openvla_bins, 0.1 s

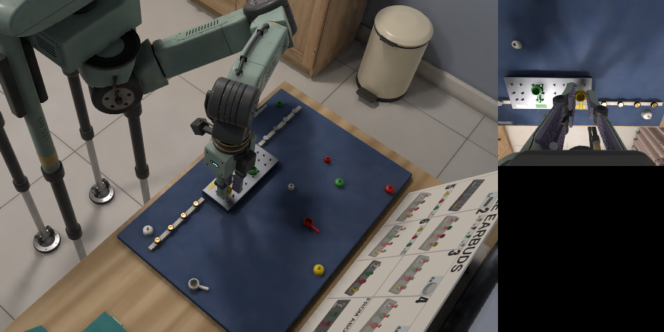R -42 39 1115, -7 57 82, -63 61 -48, 18. Base. Camera 1006, 8 -57 -82

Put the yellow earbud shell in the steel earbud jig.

128 128 128 128 128 128 30 128 128 128
